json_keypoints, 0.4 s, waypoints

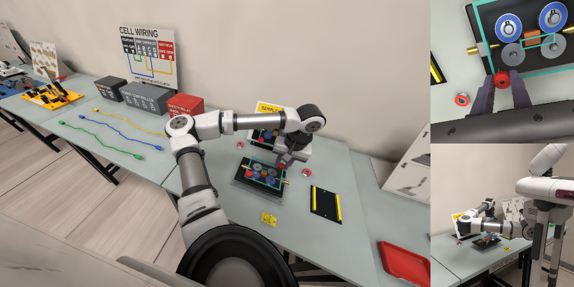R 637 -130 91, 1 0 -100, 13 99 0, 24. Base. Camera 247 23 557, 66 20 -72, 29 -96 0
{"arm": {"points": [636.3, -130.5, 211.4, 634.2, -152.4, 91.4, 640.0, -108.6, 91.5]}, "base": [0.0, 0.0, 0.000]}

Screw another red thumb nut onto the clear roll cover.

{"arm": {"points": [635.5, -130.2, 210.4, 627.1, -135.0, 90.4, 644.7, -124.9, 90.4]}, "base": [-0.2, 0.0, 0.000]}
